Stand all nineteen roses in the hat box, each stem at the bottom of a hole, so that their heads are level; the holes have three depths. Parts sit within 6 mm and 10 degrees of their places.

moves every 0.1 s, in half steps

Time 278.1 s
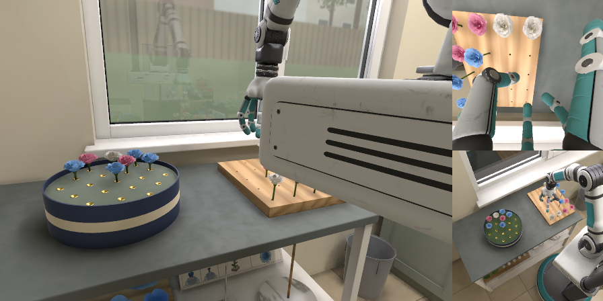C516 R528539435496600501411496546055t500464647i613463629m521529647r479529646l387463629e551403365

R595500510
R596498508500500500500
R597496507
R590506507500500500500
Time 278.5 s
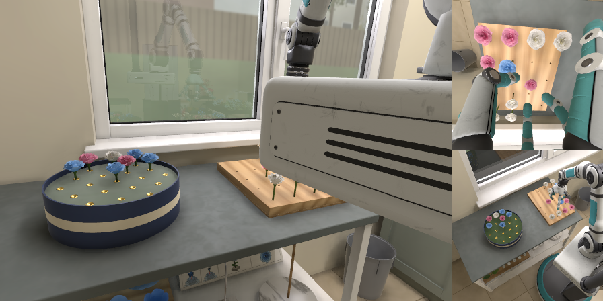C516 R549539437495600501411495546055t500464647i613463629m521529647r479529646l387463629e560402366

R576524507
R550542508
R523554505
R503554502
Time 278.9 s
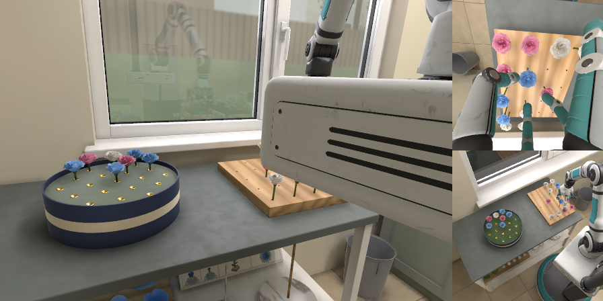C516 R561548439495600501411495546055t500464647i613463629m521529647r479529646l387463629e565407373

R498546499
R498536499
R499526497
R499516497
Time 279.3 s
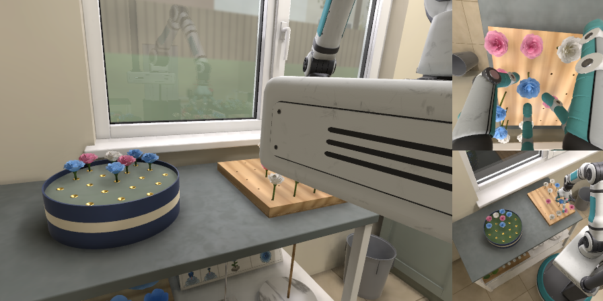C516 R561556439495600501411495546055t500464647i613463629m521529647r479529646l387463629e564412378

hold
hold
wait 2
R498498499
R497498498
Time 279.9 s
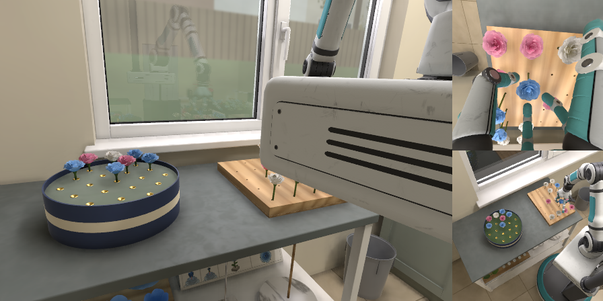C516 R560557439495600501411495546055t500464647i613463629m521529647r479529646l387463629e564412378

hold
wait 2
Rt500504500m498497500r502498500
Rt500507500m496494500r504495500
Rt500510500m494491500r506492500
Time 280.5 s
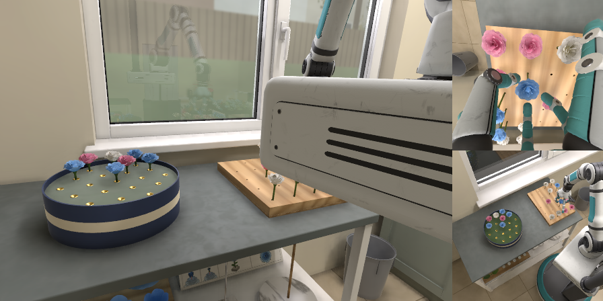C516 R560557439495600501411495546050t500467647i613463629m519527647r480527646l387463629e564412378

Rt500505500m497495500r506492500
Rt500505500m496495500r503496500
Rt500502499m498498499r500500499
Rt500506497i498501502m497496497r501498498l501500501
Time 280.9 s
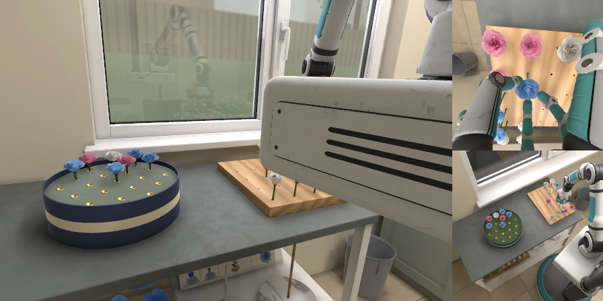C516 R560557439495600501411495546039t500472647i613463629m516522648r484522647l387463629e564412378

Rt500508496i494502505m496495496r503496497l505502505
Rt500507497m496495497l507502506
Ri494502505l507502506
Ri494502505m497494498l506502505
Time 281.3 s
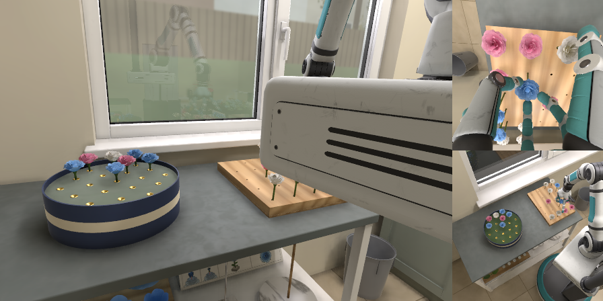C516 R560557439495600501411495546038t500474646i607465634m515522646r484522646l393465635e564412378

Ri494502505l506502505
Ri494502504l505502504
R501494498i494502504
R502484497i494502504
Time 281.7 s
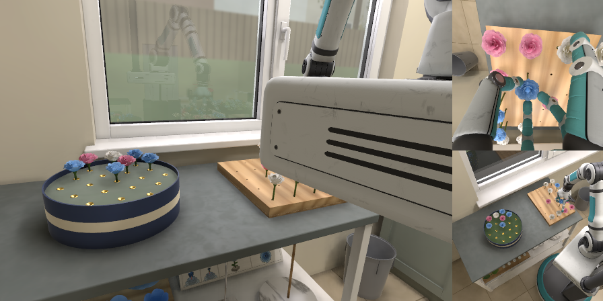C516 R560557439495600501411495546038t500473646i600467639m516522647r484522646l399467639e564412378

R500472496i493502504l501500501
R500458496i493502504
R501448498
R502440501i496502502
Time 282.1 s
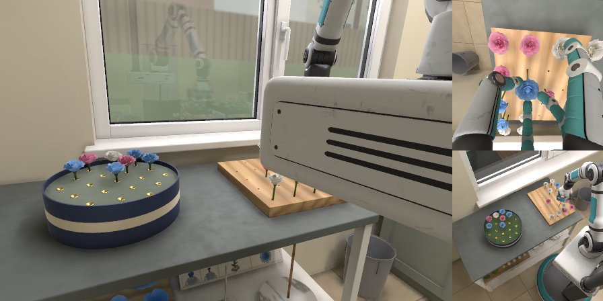C516 R560549439495600501411495546038t500473646i593470644m516522647r484522646l400467640e564407373

R495434497
R479430489
R453442480
R429468474
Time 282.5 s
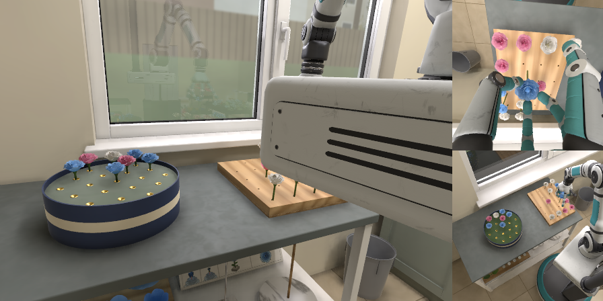C516 R555535437495600501411495546038t500473646i590471645m516522647r484522646l400467640e562400364

R415486470
R411488468
R413488469498500499500
R414488467
